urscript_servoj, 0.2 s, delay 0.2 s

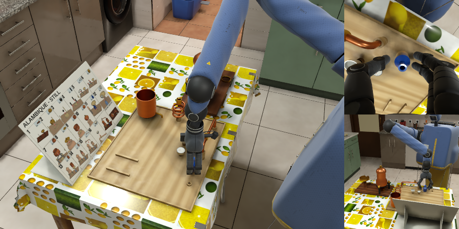R joints 112 1 -116 121 -57 6 72, 501 146 45, 0 0 -100, -71 70 1, 57, tips 0 -41 176, 15 39 178, -15 39 178. Torso joints 581. Base. Camera -27 792 1046, 52 -53 -67, -71 -71 0
servoj([1.9495, 0.0099, -2.0203, 2.1156, -1.0019, 0.1086, 1.2552])
rq_move(159)
set_thumb([0.000, -0.041, 0.176])
set_index([0.015, 0.039, 0.178])
set_middle([-0.015, 0.039, 0.178])
set_torso([0.581])
set_base([0.000, 0.000, 0.0000])

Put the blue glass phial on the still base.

rq_move(176)
set_thumb([0.000, -0.036, 0.176])
set_index([0.015, 0.034, 0.178])
set_middle([-0.015, 0.034, 0.178])
